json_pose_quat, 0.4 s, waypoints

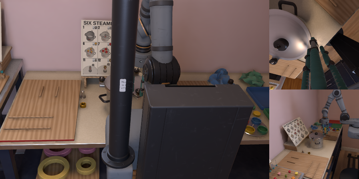R 452 43 185, 2 1 -100, -23 -97 -1, 43. Base. Camera -600 219 864, 83 -12 -54, -11 -99 7
{"arm": {"position": [0.452, 0.043, 0.185], "rotation": [0.004, -0.993, 0.115, -0.010], "gripper": 0.043}, "base": [0.000, 0.000, 0.000]}

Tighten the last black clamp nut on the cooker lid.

{"arm": {"rotation": [0.005, -0.997, -0.075, -0.009]}}
